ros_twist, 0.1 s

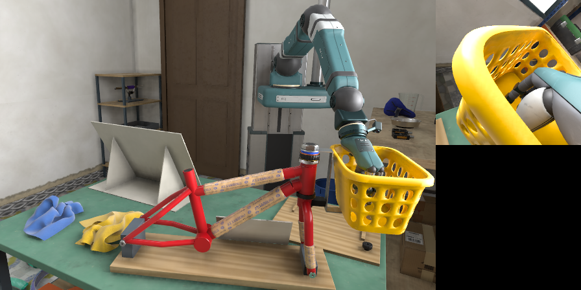R 768 37 936, 0 0 -100, 100 3 0, 9, tips 10 29 125, 20 61 126, 7 45 69. Base. Camera 1439 -322 1234, -97 2 -26, 2 100 2

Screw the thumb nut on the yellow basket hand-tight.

twist: {linear: {x: 0.000, y: 0.000, z: 0.000}, angular: {x: 0.00, y: 0.00, z: 0.00}}
gripper: {position: 0.000}
thumb: {thumb_x: 0.016, thumb_y: 0.002, thumb_z: 0.002}
index: {index_x: 0.000, index_y: 0.000, index_z: 0.000}
middle: {middle_x: 0.000, middle_y: 0.000, middle_z: 0.000}
cmd_vel: {linear: {x: 0.000, y: 0.000}, angular: {z: 0.00}}
